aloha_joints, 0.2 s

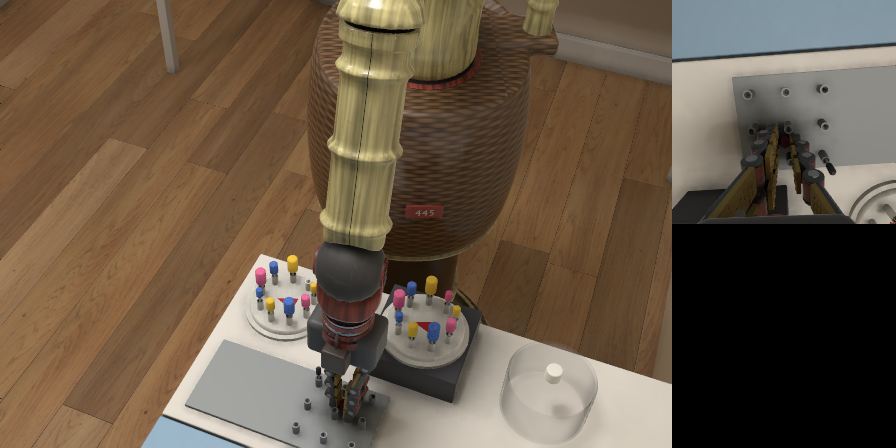R joints 16 27 42 90 0 21 10, 529 -139 27, 1 -1 -100, -42 -91 0, 12. Torso joints 282. Camera 1174 -181 1058, -69 3 -73, 3 100 1
[0.272, 0.463, 0.730, 1.578, -0.007, 0.360, 0.173, 0.09, 0.282]

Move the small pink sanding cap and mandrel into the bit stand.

[0.269, 0.465, 0.728, 1.576, -0.009, 0.364, 0.177, 0.09, 0.282]
